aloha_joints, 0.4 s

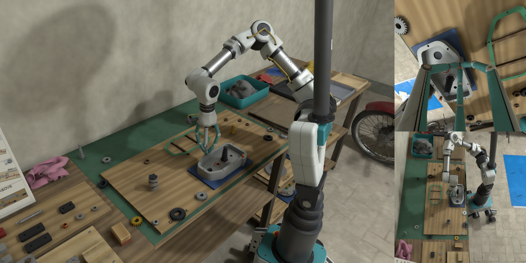R joints 142 6 -119 99 -50 67 -41, 440 108 84, -4 -2 -100, 42 -91 0, 6, tips 0 -10 199, 8 4 199, -8 4 199. Torso joints 185. Base. Camera -42 1008 872, 42 -71 -56, -85 -53 3
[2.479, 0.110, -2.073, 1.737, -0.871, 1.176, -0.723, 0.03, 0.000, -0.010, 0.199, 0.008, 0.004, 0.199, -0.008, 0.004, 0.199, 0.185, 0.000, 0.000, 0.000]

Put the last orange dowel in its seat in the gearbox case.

[2.474, 0.108, -2.075, 1.739, -0.875, 1.170, -0.719, 0.00, 0.000, -0.004, 0.197, 0.001, -0.001, 0.196, 0.000, -0.002, 0.196, 0.185, 0.000, 0.000, 0.000]
